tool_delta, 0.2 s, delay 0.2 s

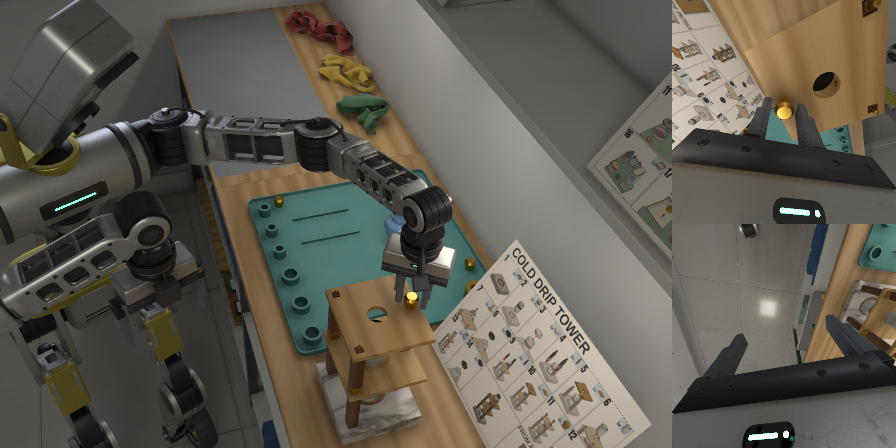R -230 844 658, 0 100 0, 77 0 63, 110. L 166 915 772, 0 100 0, -95 0 33, 34. Base. Camera 1205, 3 69 72, 100 -4 0

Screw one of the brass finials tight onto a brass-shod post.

R500500500 L500500500500500498466 B500500500
